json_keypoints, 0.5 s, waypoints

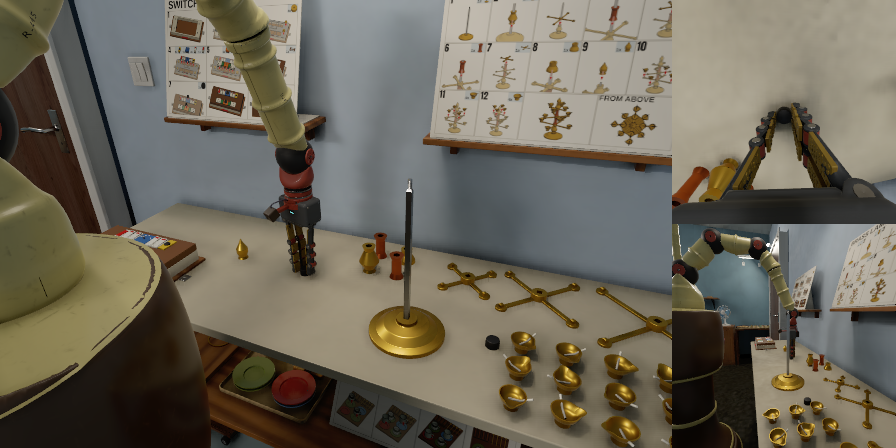R 611 -114 26, 0 0 -100, 44 90 0, 24. Base. Camera -246 -476 593, 85 28 -45, 28 -96 -5
{"arm": {"points": [611.0, -114.1, 146.0, 601.1, -134.0, 26.0, 620.8, -94.2, 26.0]}, "base": [0.0, 0.0, 0.000]}

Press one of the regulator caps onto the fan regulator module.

{"arm": {"points": [610.1, -113.6, 164.9, 602.5, -129.2, 44.9, 618.0, -97.9, 44.9]}, "base": [0.1, 0.3, 0.000]}
